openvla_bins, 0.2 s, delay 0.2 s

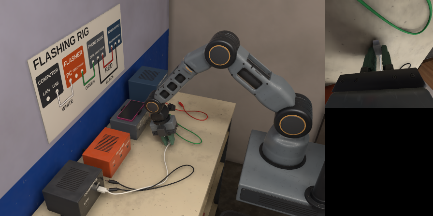R 28 131 1309, 28 82 49, 94 -12 -33, 17. Base. Camera 871, 0 -82 -57

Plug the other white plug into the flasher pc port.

128 121 123 126 123 127 24 128 128 128
